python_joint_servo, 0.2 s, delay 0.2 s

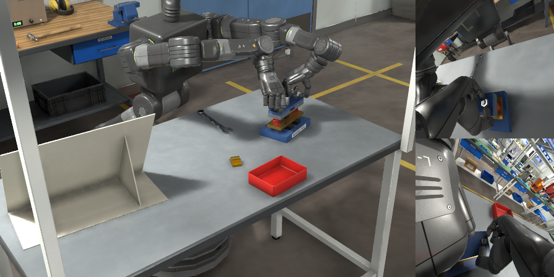R joints 119 17 -106 95 73 -92 112, 561 -66 100, 0 0 -100, 81 -58 0, 13, tips 18 27 106, 17 66 108, 6 43 74, -10 40 66, -21 39 59. L joints 105 1 -95 28 128 -114 -121, 565 60 100, 0 0 -100, 91 41 0, 12, tips 18 -28 106, 17 -67 108, 6 -43 74, -10 -40 66, -22 -39 60. Torso joints 179. Base. Camera 1408 -1533 909, -54 69 -47, 80 60 -4
right.servo_j([2.076, 0.289, -1.848, 1.651, 1.275, -1.609, 1.955])
right.gripper.move(0.013)
right.move_thumb(0.018, 0.027, 0.106)
right.move_index(0.017, 0.066, 0.108)
right.move_middle(0.006, 0.043, 0.074)
right.move_ring(-0.010, 0.040, 0.066)
right.move_little(-0.021, 0.039, 0.059)
left.servo_j([1.841, 0.017, -1.654, 0.492, 2.228, -1.995, -2.115])
left.gripper.move(0.012)
left.move_thumb(0.018, -0.028, 0.106)
left.move_index(0.017, -0.067, 0.108)
left.move_middle(0.006, -0.043, 0.074)
left.move_ring(-0.010, -0.040, 0.066)
left.move_little(-0.022, -0.039, 0.060)
torso.move(0.179)
base.move(0.000, 0.000, 0.000)

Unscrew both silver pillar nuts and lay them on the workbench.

right.servo_j([2.073, 0.443, -1.840, 1.784, 1.184, -1.332, 1.552])
right.gripper.move(0.004)
right.move_thumb(0.018, 0.032, 0.106)
right.move_index(0.018, 0.060, 0.108)
right.move_ring(-0.010, 0.041, 0.066)
left.servo_j([1.842, 0.264, -1.622, 0.871, 2.303, -1.638, -1.587])
left.gripper.move(0.005)
left.move_thumb(0.018, -0.031, 0.106)
left.move_index(0.018, -0.060, 0.108)
left.move_middle(0.006, -0.044, 0.074)
left.move_little(-0.021, -0.039, 0.059)
